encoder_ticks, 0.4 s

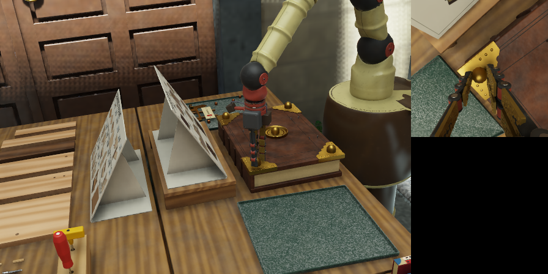R joints -14 22 29 81 0 47 -117, 635 149 975, 0 0 -100, -75 -66 0, 28. Torso joints 259. Base. Camera 1263 1250 1720, -34 -82 -46, -91 42 -7
1891,2298,2382,2972,2047,2586,715,28,259,0,0,2048

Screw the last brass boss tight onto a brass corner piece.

1891,2295,2385,2975,2048,2578,1283,19,259,0,0,2048
